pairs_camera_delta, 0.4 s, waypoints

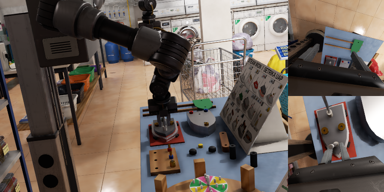R 83 111 1401, 11 75 65, 99 -12 -3, 25. L 40 -258 1744, 12 95 28, 99 -12 -2, 103. Base. Camera 582, -12 -95 -28

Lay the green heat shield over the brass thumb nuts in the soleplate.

R: position x=-9 y=-27 z=-162 rotation rx=-8.8 ry=+0.8 rz=+0.2 | L: position x=+120 y=+109 z=-1 rotation rx=+0.0 ry=+0.0 rz=+0.1 | base forward=+0 left=+0 turn_left=+0.0
